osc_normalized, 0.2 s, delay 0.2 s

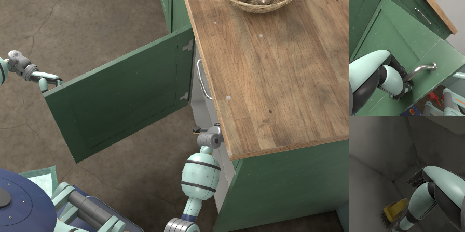R 804 -259 107, 59 -31 -74, 79 8 60, 96, tips 15 -12 123, 21 106 124, 4 107 125, -13 107 122. L 447 316 156, -57 -77 -29, -80 60 0, 0, tips 14 -42 123, 21 -48 125, 5 -48 122, -13 -50 122. Camera 21 -444 1483, 41 25 -88, 55 -83 2

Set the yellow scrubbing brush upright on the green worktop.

[0.143, -0.107, -0.077, 0.148, 0.010, -0.115, -1.00, 0.000, 0.000, 0.000, 0.000, 0.000, 0.000, 0.000, 0.000, 0.000, 0.000, 0.000, 0.000, 0.000, 0.000, 0.000, 0.000, 0.000, 0.000, 0.99, 0.000, 0.000, 0.000, 0.000, 0.000, 0.000, 0.000, 0.000, 0.000, 0.000, 0.000, 0.000]
